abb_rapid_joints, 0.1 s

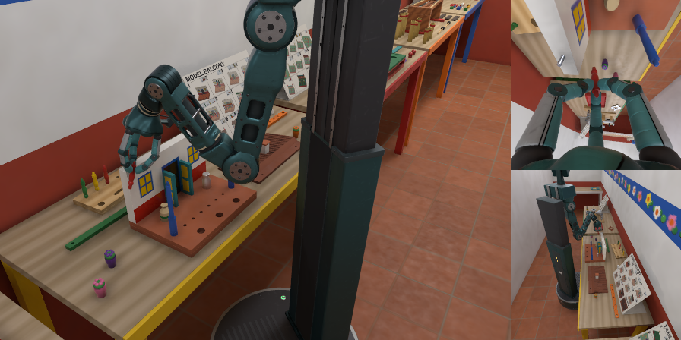R joints 22 5 142 -22 -111 -124, 391 -127 228, 37 14 -92, -11 99 11, 8, tips 0 -12 152, 11 6 152, -10 6 152. Torso joints 710. Base. Camera 424 821 774, -30 -79 -53, -94 35 0
MoveAbsJ [22.3,5.0,142.2,-22.5,-111.5,-124.2], vmax, fine, tool0;
g_MoveTo 7.6;
Set_thumb [0.0,-12.1,152.1];
Set_index [10.7,6.2,152.3];
Set_middle [-10.3,6.0,152.3];
Set_torso [709.8];
Set_base [0.0,0.0,0.0];

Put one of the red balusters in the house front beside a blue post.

MoveAbsJ [22.1,0.0,144.0,-25.9,-112.2,-121.7], vmax, fine, tool0;
g_MoveTo 0.0;
Set_thumb [0.0,-2.2,147.3];
Set_index [-2.9,-1.6,144.1];
Set_middle [3.0,-1.7,144.2];
